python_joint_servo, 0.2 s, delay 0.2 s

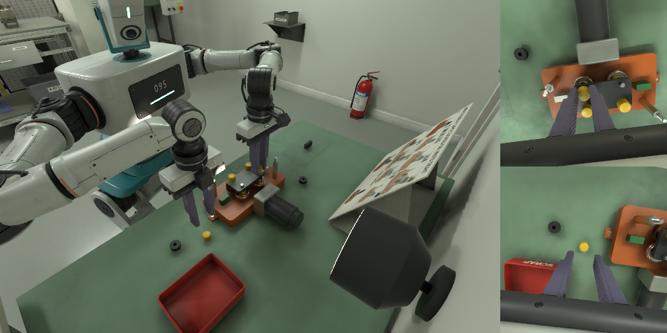R joints 97 50 -84 114 -82 99 -99, 409 -209 98, 0 0 -100, 29 96 0, 36. L joints 97 14 -86 88 -83 96 57, 454 15 97, 0 -1 -100, -29 -96 1, 21. Torso joints 238. Base. Camera 692 -508 575, -35 69 -64, 89 45 -1
right.servo_j([1.685, 0.879, -1.461, 1.982, -1.423, 1.721, -1.731])
right.gripper.move(0.036)
left.servo_j([1.692, 0.246, -1.496, 1.528, -1.456, 1.674, 0.996])
left.gripper.move(0.021)
torso.move(0.238)
base.move(0.000, 0.000, 0.000)

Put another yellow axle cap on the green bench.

left.servo_j([1.698, 0.245, -1.492, 1.525, -1.451, 1.680, 0.995])
left.gripper.move(0.000)
